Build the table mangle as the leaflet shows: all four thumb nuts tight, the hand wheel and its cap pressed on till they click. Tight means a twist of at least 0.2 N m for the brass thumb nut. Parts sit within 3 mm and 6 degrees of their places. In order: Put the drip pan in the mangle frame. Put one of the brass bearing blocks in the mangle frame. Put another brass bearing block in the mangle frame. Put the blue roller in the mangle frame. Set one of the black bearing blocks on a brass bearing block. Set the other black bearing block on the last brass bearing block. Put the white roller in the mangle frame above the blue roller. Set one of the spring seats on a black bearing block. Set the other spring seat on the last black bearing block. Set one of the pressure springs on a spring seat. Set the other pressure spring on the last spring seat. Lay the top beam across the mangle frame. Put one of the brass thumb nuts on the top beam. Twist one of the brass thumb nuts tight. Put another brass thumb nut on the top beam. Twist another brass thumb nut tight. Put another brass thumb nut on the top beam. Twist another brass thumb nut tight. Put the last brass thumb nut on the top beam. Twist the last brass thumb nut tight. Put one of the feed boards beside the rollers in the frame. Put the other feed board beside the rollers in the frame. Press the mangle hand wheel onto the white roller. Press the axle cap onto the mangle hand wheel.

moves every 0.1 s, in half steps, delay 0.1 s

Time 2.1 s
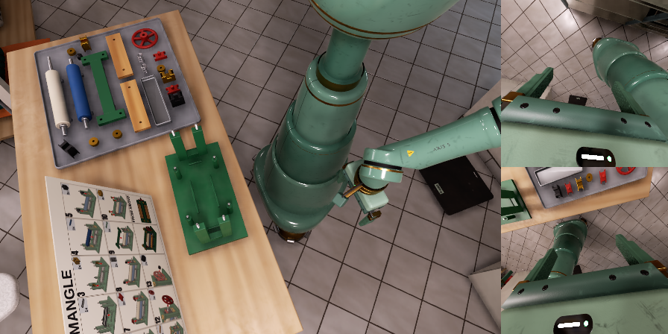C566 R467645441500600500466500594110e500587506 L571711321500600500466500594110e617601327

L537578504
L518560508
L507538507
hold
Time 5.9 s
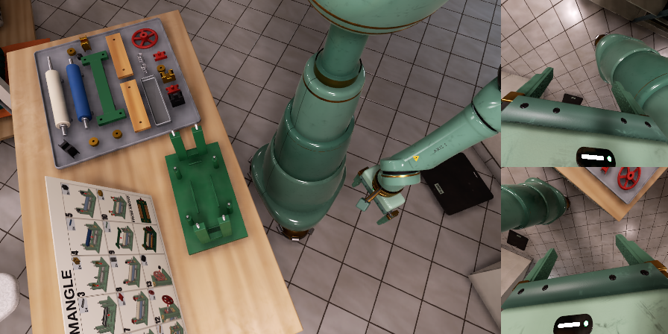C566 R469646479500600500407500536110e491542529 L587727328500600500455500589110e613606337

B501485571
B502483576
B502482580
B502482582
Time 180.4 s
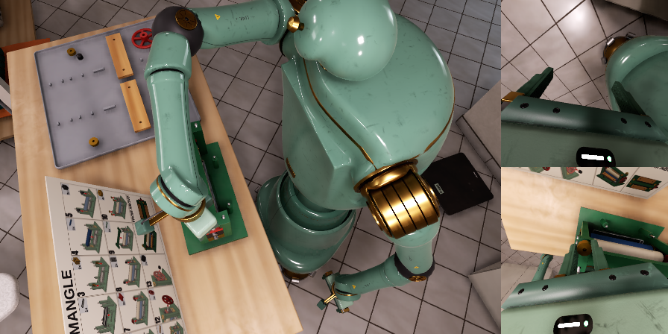C566 R474687299500600499440500580025e470619371 L581841276500600500466500594110e605718285

R500504503500612500500e503496497
R500504503501572499500 L500500500
hold
R500504503500506500500
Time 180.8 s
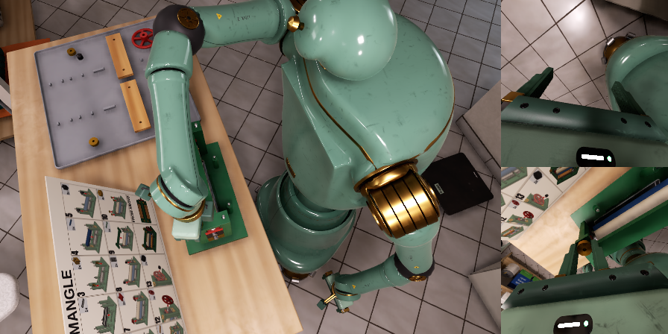C566 R474687299500600500509500600025e471618371 L581841276500600500466500594110e605718285

hold
hold
R500504503501500501514
R500504503501500501508
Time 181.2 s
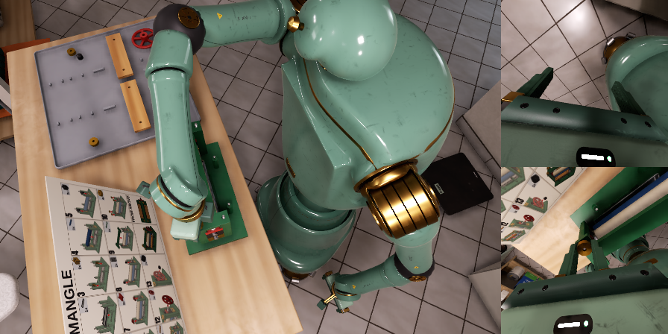C566 R474687299500600499512501599025e471618371 L581841276500600500466500594110e605718285

hold
hold
R500498500499492499500
R501496499499452499500
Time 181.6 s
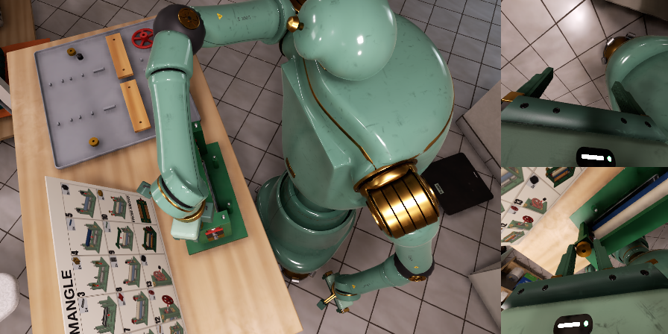C566 R474687300499600500512500599033e471618371 L581841276500600500466500594110e605718285

R501496499500408500500
R500498500500386500500
R500500500500382500500
R500500500500382500500
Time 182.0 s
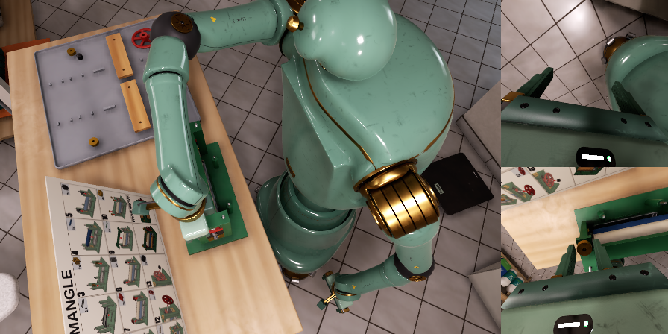C566 R474687299500600499459501591033e468624371 L581841276500600500466500594110e605718285

R503500500500382500500
R501500501501382501500
R500500500501382501500
R500500500500382500500
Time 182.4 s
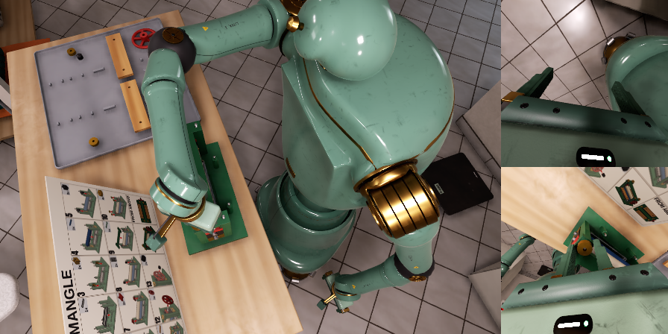C566 R474687299500600499408500539033e465633372 L581841276500600500466500594110e605718285

R501500501500380500500
R501500501499380501500
R501500499499382501500
R501500499501382501500e505546490
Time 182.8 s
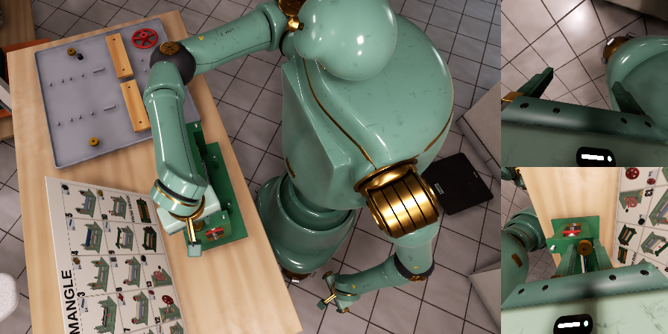C566 R474687300500600499416500446033e464642371 L581841276500600500466500594110e605718285

R500500500501382501500
R500500500500382500500
R500498500500382500500
R501498501500382503500e504516493
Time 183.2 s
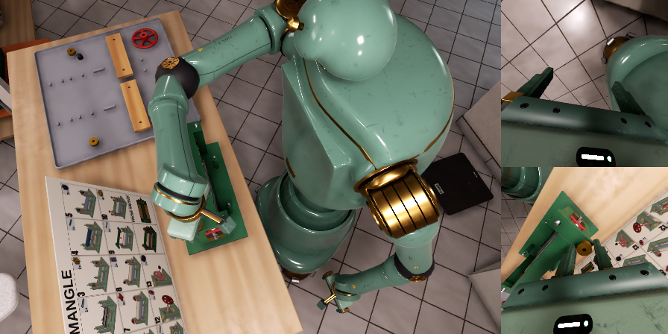C566 R474687299500600499486499401033e465651369 L581841276500600500466500594110e605718285

R501500501500382503500e500502500
R501500501500382500500e499498501
R500500500500382500500e501502499
R500500500500380500500e501504499
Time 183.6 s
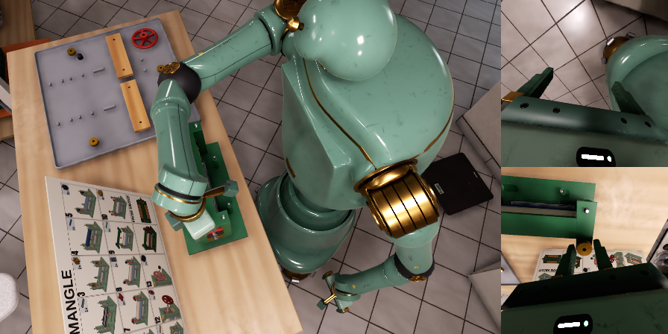C566 R474687300500600500565500424033e465653368 L581841276500600500466500594110e605718285

R501500501500388500467e500502500
R501500501500430500500
R501498499500472500500
hold
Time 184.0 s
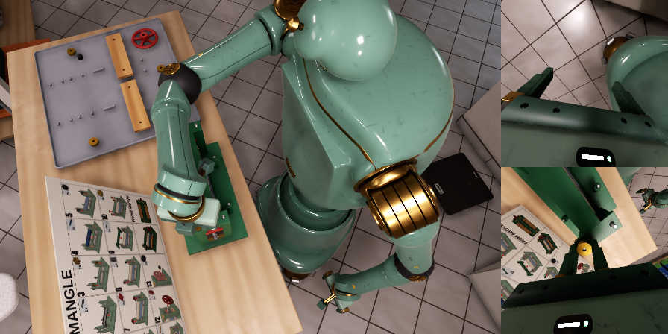C566 R474687300500600500599500487025e465654368 L581841276500600500466500594110e605718285

R500498500500508500500
R501498501500550500500
R501498501500596500500
R501498501500618500500
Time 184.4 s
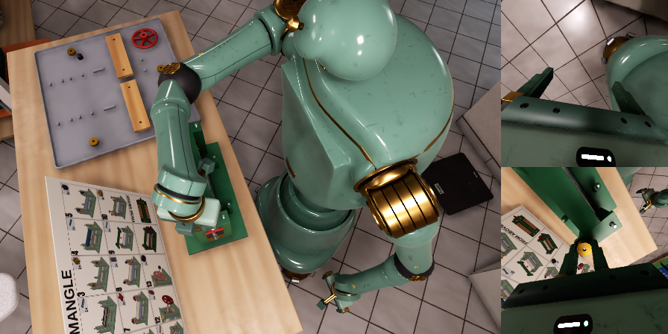C566 R474687300500600500597500476025e465652369 L581841276500600500466500594110e605718285

R501498501500624500500
R501498501500624500500
R501500501500622500500
R501500501500622500500
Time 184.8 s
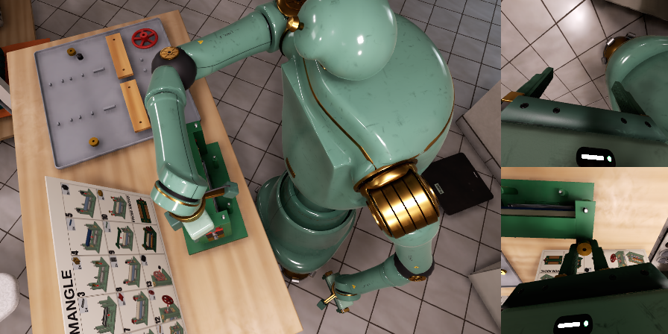C566 R474687299500600499544500410025e464643371 L581841276500600500466500594110e605718285

R501500501500622500500
R501500501500622500500
R501500501500624500500
R501500501499624499500
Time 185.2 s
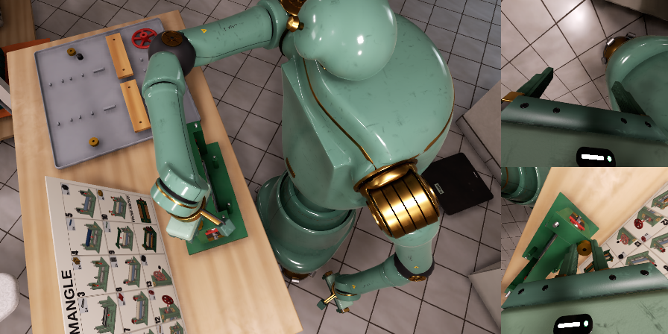C566 R474687299499600499459499409025e465633372 L581841276500600500466500594110e605718285

R500500500499622499500
R500500500500622500500
R501500501500622500500
R499500501500622500500
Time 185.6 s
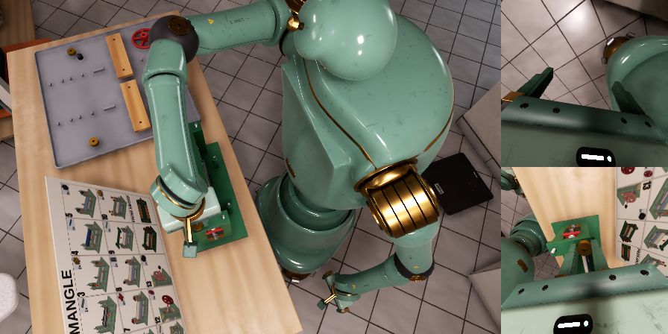C566 R474687299500600499407499464025e468624371 L581841276500600500466500594110e605718285

R499500501501622499500e513480496
R499500501500622500500e504494499
R500500500500622500500e500500503
R500500500500622500500e500500503
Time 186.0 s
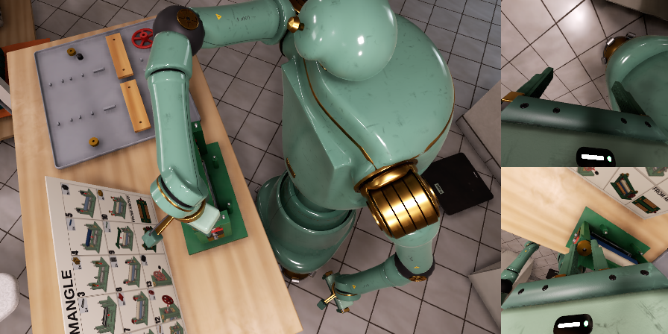C566 R474687299499600499419500559025e471619371 L581841276500600500466500594110e605718285

R500500500500622500500e500500503
R500500500500622500500e500500503
R501500501500624500500
R500500503500624500500
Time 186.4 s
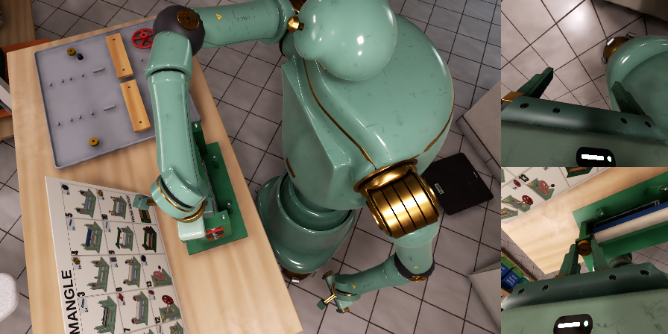C566 R474687299500600500494500600025e471619371 L581841276500600500466500594110e605718285

R499500501499614501500
R499500501499574501500
hold
R499498501500504500500
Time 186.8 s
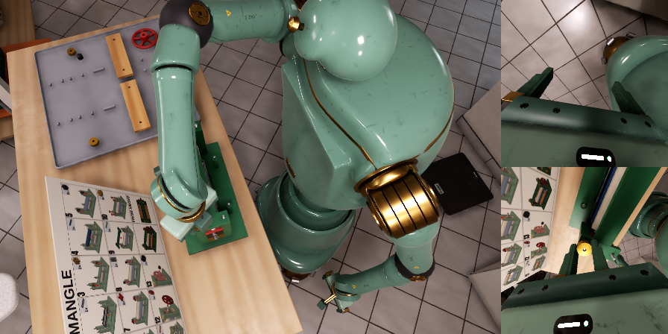C566 R474687299500600500564501577025e475613369 L581841276500600500466500594110e605718285

hold
hold
R499498501500500500514
R499498501500500500508
hold
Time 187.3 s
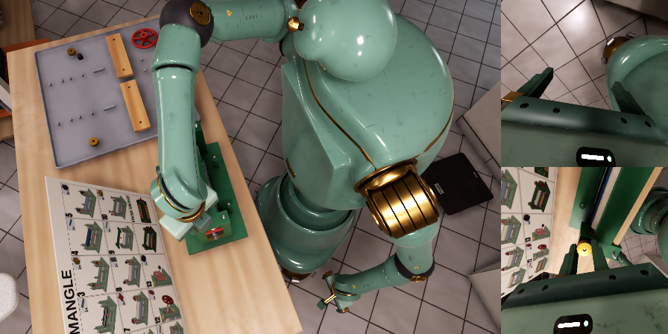C566 R474687299500600500565500576033e475613369 L581841276500600500466500594110e605718285

hold
R503500500500492500500
R503500500500452500500
R501500501500410500500
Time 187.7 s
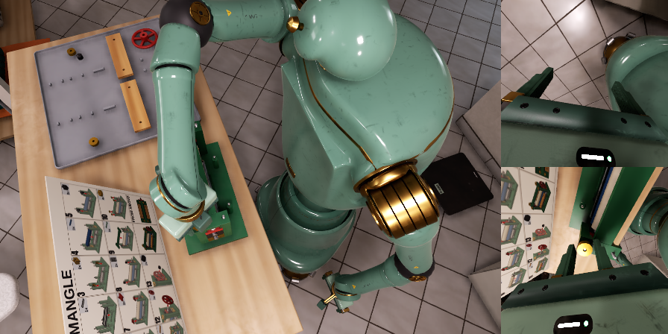C566 R474687299500600500564500577033e475613369 L581841276500600500466500594110e605718285

R500500500500388500500
R500500500500384500500
R500500500500384500500
R501500501500382500500
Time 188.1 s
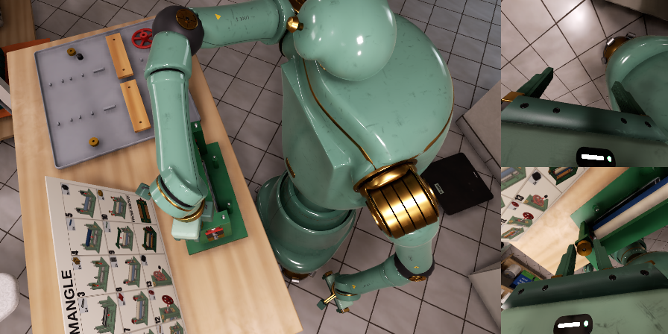C566 R474687299500600499508501600033e470620371 L581841276500600500466500594110e605718285

R501500501500382500500
R501500499500382500500
R501500499501384501500
R500500500501384501500
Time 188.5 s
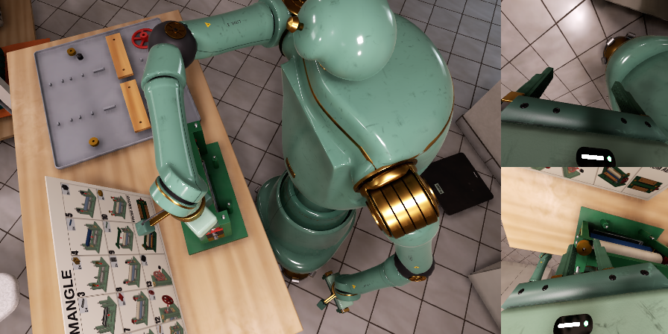C566 R474687299500600499423501564033e466630372 L581841276500600500466500594110e605718285

R501500501500384500500
R501500501500384500500
R500500500500384500500
R501500499500382500500
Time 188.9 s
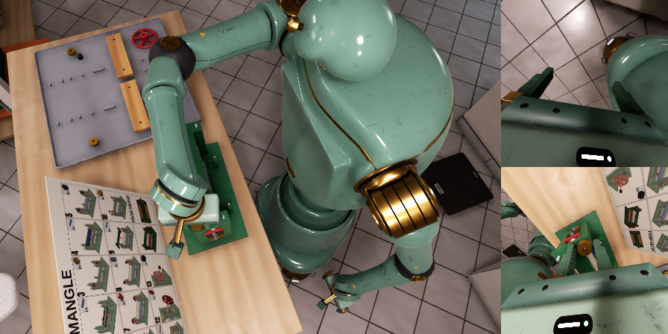C566 R474687299500600499400500495033e464638371 L581841276500600500466500594110e605718285

R501500499499382501500
R501498501499382501500e503544492
R501498501501384501500
R500500500501384501500
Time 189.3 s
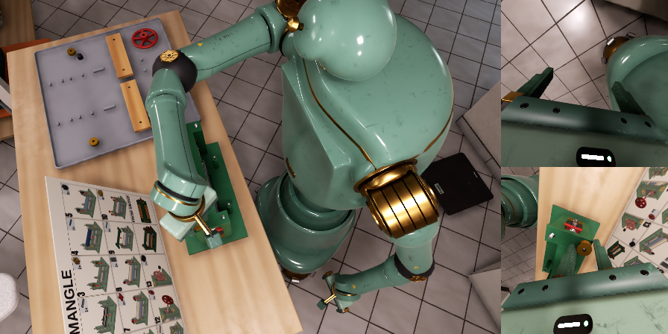C566 R474687299500600499446499416033e464647370 L581841276500600500466500594110e605718285

R500502500501384501500
R500500500499384501500e501518499
R501500501499382501500e499506501
R501498501500382500500e500502500
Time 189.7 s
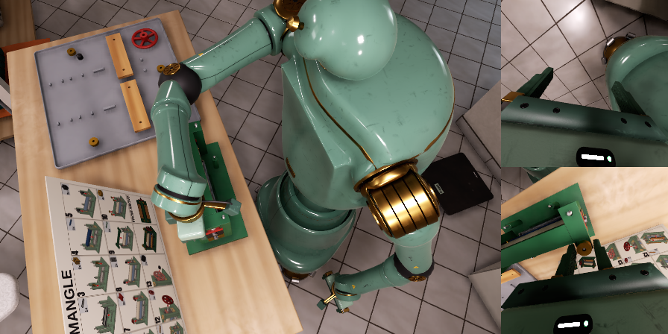C566 R474687299500600499527499404033e465653368 L581841276500600500466500594110e605718285

R503498500500384500500e500498500
R500500500500384500500e500496500
R499500501501382501500e500500500
R500500500500390500467e501502499
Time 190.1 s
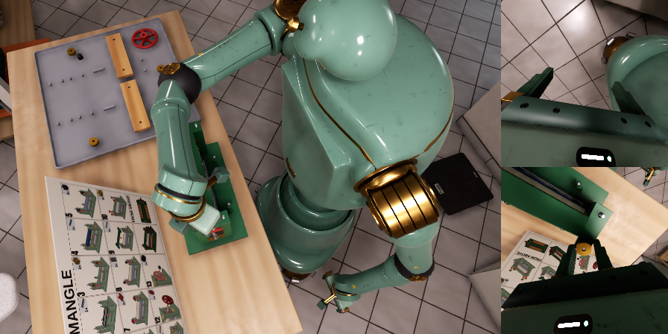C566 R474687299500600499590500456033e465653368 L581841276500600500466500594110e605718285

R501500499500430500500
R501498501500474500500
R501498501
R501498501500508500500
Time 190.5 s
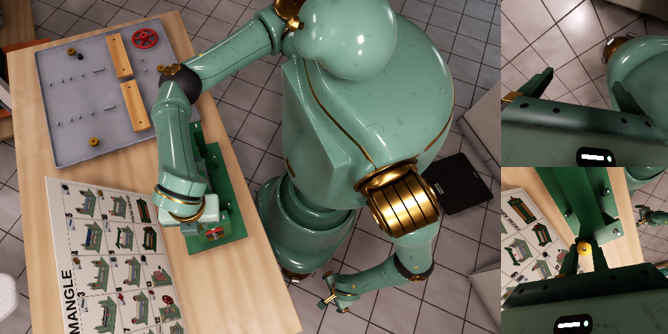C566 R474687299500600500600500507024e465654368 L581841276500600500466500594110e605718285

R501498501500548500500
R501498501500592500500
R501498501500616500500
R501498501500620500500
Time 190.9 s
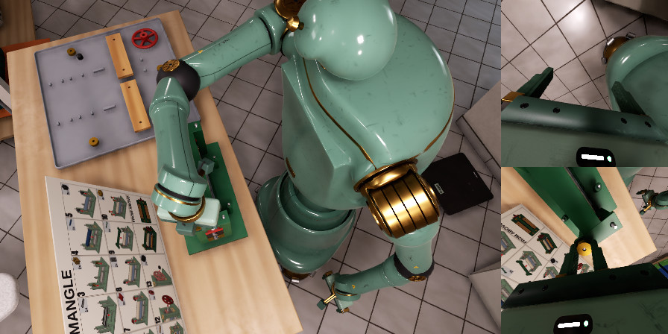C566 R474687299500600500597500475024e465650369 L581841276500600500466500594110e605718285

R501498501500620500500
R501500501500620500500
R501500501500620500500
R501500501500620500500
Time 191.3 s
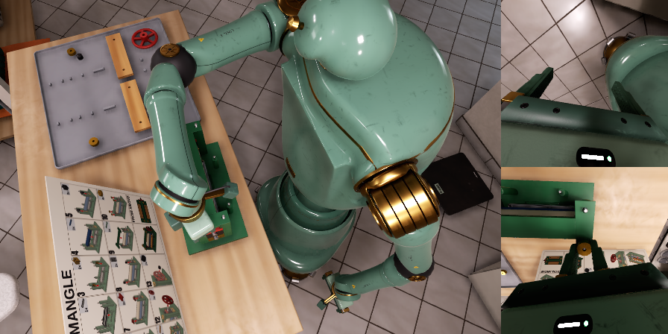C566 R474687299500600500553500415024e464641371 L581841276500600500466500594110e605718285

R501500501500620500500
R501500501500620500500
R501500501500620500500
R501500501500618500500
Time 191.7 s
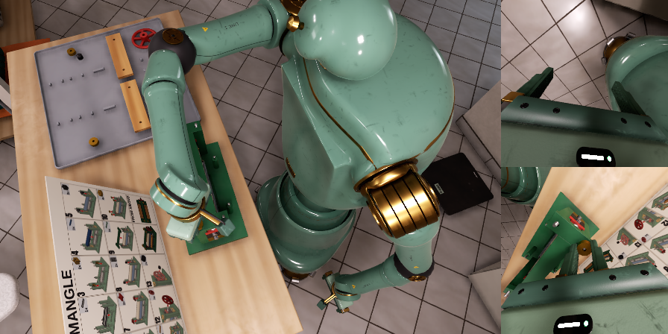C566 R474687299500600499460499408024e465631372 L581841276500600500466500594110e605718285

R501500501500618500500
R500500500500620500500
R500500500500620500500
R500500500500620500500e516472496
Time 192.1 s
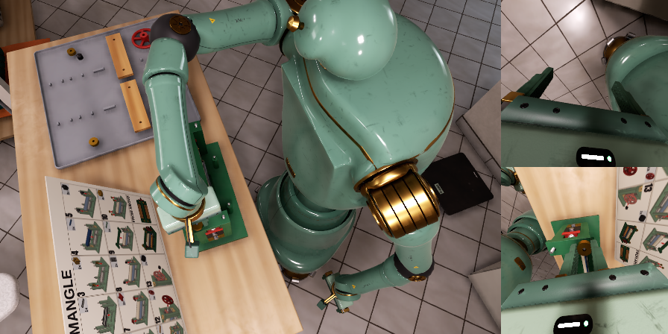C566 R474687299500600499404500471024e468623371 L581841276500600500466500594110e605718285

R500500500500620500500e509486497
R500500500500620500500e501498501
R500500500500620500500e499504499
R500500500500620500500e499502501
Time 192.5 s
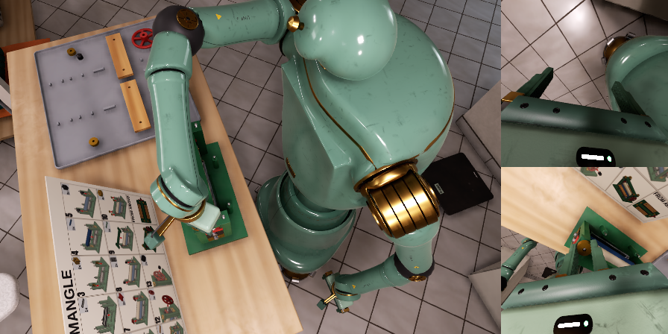C566 R474687299500600499410500544024e471619371 L581841276500600500466500594110e605718285

R499500501500620500500e500498503
R499500501500618500500e501498499
R499500501500620500500e501498499
R499500501500620500500
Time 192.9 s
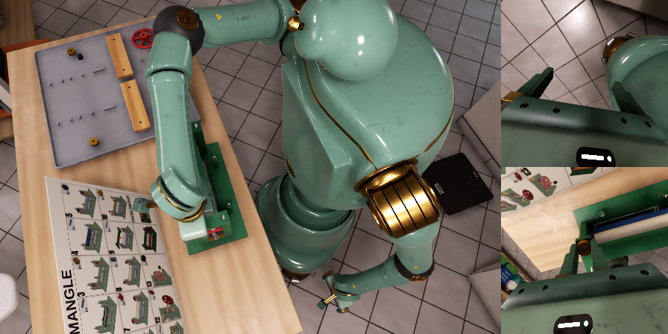C566 R474687299500600500475500597024e471619371 L581841276500600500466500594110e605718285

R499500501500620500500
R499500501499612501500
R499500501499572501500
hold
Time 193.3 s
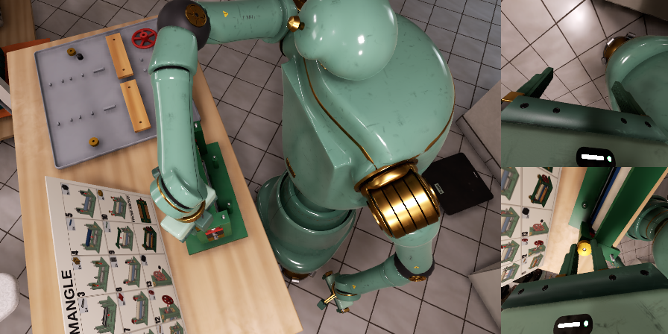C566 R474687299500600499565500576024e474614370 L581841276500600500466500594110e605718285

hold
hold
R499500501500500500514
R499500501500500500509
